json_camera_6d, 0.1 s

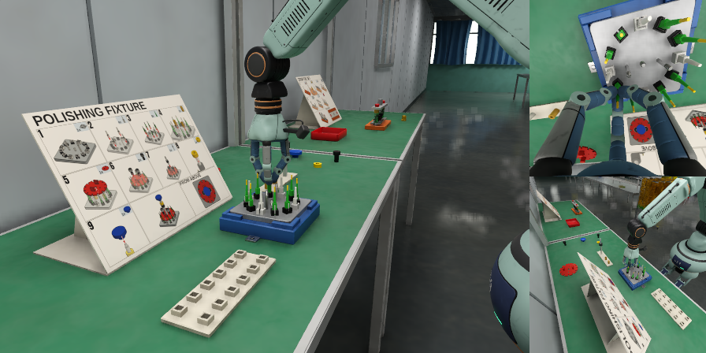R 11 2 894, 2 95 30, -92 14 -37, 2, tips 0 -9 146, 8 4 146, -8 5 146. Base. Camera 347, 0 -96 -29
{"arm": {"position": [0.011, 0.002, 0.894], "rotation": [0.395, 0.265, -0.880, -0.919, 0.135, -0.372], "gripper": 0.002, "thumb": [0.000, -0.009, 0.146], "index": [0.008, 0.004, 0.146], "middle": [-0.008, 0.005, 0.146]}, "base": [0.000, 0.000, 0.000]}

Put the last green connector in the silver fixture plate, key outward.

{"arm": {"position": [0.010, 0.009, 0.896], "rotation": [0.395, 0.266, -0.879, -0.919, 0.135, -0.372], "gripper": 0.000, "thumb": [0.000, -0.008, 0.145], "index": [0.004, 0.002, 0.145], "middle": [-0.004, 0.003, 0.144]}, "base": [0.000, 0.000, 0.000]}
